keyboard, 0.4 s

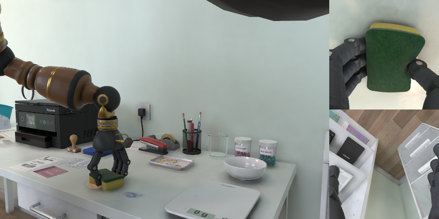R 357 53 144, 0 100 0, -21 0 98, 126, tips 0 -75 145, 23 74 147, 0 74 147, -23 74 147. L -166 277 739, 0 100 0, -68 0 -74, 42, tips 0 36 145, 23 -24 148, 0 -24 147, -23 -24 147. Camera 298, 0 10 99, 100 0 0

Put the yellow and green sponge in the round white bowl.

L> a33 s21 x15
